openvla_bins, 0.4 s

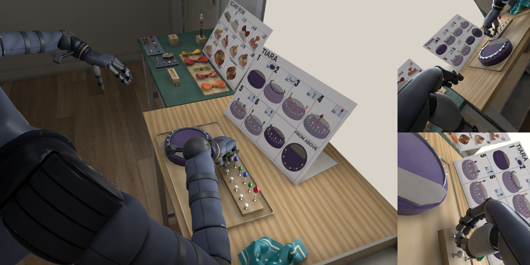R 86 94 949, 36 65 67, 32 -76 56, 6, tips 15 38 123, 23 59 125, 6 59 125, -10 41 61, -22 40 55. L -317 -181 1105, 33 76 56, -91 11 39, 96, tips 15 12 123, 21 -106 124, 4 -106 125, -13 -107 122, -28 -104 102. Base. Camera 738, 1 -75 -66

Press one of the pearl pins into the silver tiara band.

128 129 128 131 137 118 11 128 129 128 128 127 128 128 128 128 128 128 128 128 128 128 128 128 128 128 128 128 255 128 128 128 128 128 128 128 128 128 128 128 128 128 128 128 128 128 128
